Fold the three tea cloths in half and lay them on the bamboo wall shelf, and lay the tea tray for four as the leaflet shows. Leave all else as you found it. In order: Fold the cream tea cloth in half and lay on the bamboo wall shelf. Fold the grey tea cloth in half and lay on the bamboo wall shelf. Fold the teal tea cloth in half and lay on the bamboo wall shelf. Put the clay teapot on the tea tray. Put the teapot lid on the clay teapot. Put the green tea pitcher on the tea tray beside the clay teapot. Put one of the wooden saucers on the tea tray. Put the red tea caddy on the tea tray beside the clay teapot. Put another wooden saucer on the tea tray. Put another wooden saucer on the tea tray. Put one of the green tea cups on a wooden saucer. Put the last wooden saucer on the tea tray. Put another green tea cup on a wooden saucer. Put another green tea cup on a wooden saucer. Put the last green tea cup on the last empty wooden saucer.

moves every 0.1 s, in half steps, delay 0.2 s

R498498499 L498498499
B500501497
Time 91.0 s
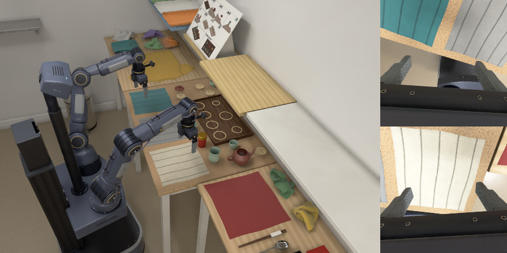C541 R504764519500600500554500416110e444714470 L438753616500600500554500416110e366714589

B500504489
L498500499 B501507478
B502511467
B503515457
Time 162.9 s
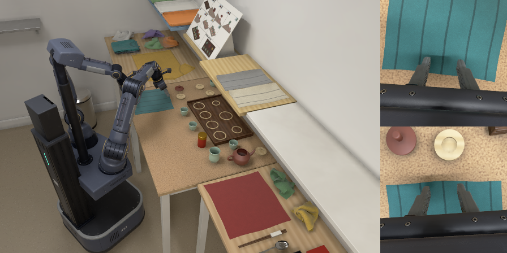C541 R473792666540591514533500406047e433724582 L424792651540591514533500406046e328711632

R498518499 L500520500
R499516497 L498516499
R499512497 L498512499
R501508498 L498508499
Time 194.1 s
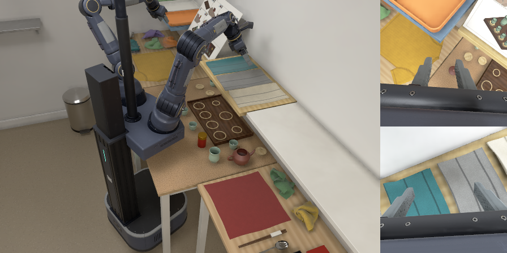C541 R578682588558582502503500400105e505633520 L468681701537579549580500441040e383637627

hold
L499498497
R499498497
R500498496 L500498496
L500498496
hold
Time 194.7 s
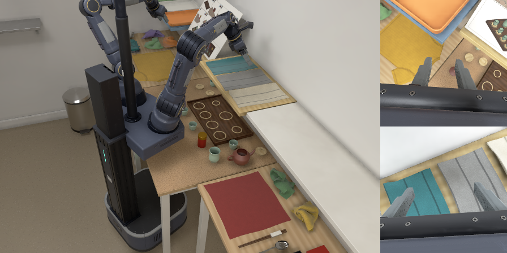C541 R578682588558582502503500400105e505633520 L468681701537579549581500441040e383637627

hold
B499500499
B493503493
B482507482
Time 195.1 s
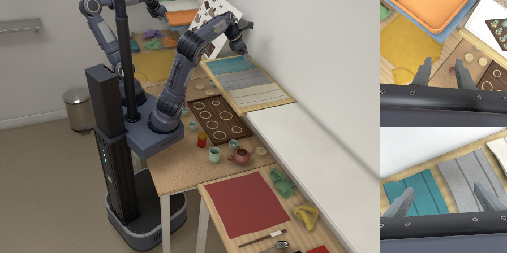C541 R579682588558582502503500400105e505633519 L469681701537579549580500441040e383637627

R493496496500500500500 B470513470
B459518458
B450522449
B444524443
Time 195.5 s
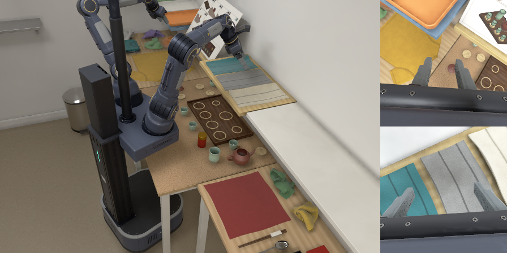C541 R568682572557582497495500400105e489633510 L468681694541579546575500434040e376637627

B442526441
B442526440
B446524445
R503502502 B451522450
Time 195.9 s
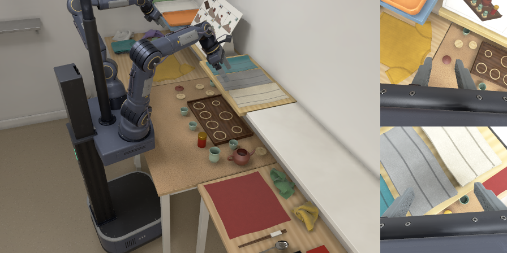C541 R542681544556582487478500402105e454633496 L464681680548579539563500423040e363637630

B461517461
B472512471
B486506485
hold
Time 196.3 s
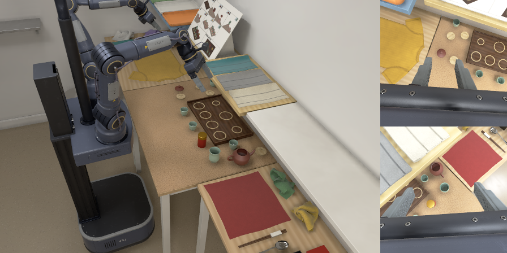C541 R521681526554582481466500406105e428633489 L459681671552579533554500416040e354637633

hold
hold
hold
hold
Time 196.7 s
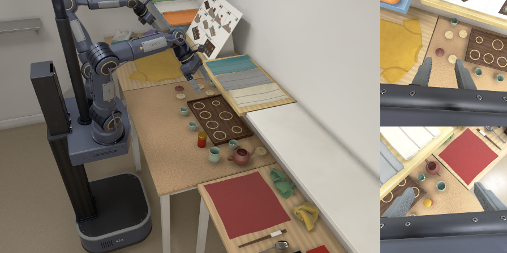C541 R521682525554582480466500406105e427633489 L461681671552579532553500415040e353637634

R497500498 L497500498
R498508499e500508500 L498508499e500508500
R498518499e500518500 L498516499e500518500
R498526499e500530500 L498526499e500530500
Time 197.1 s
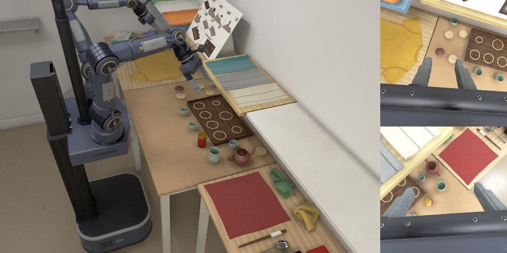C541 R521682525554582480466500406105e427633489 L460682671552579532553500415040e353637634

R498532499e500536500 L498532499e500536500
R498542499e500542500 L498542499e500542500
R498548499e500542500 L498548499e500542500
R498552499e500542500 L498552499e500542500
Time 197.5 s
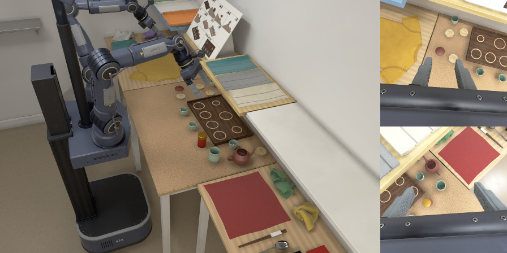C541 R521691525554582480466500406105e427640489 L460691671552579532553500415040e353644634

R498546499e500542500 L498546499e500542500
R497540498e500542500 L498540499e500542500
R497540498e500542500 L497540498e500542500
R498542499e500542500 L497540498e500542500
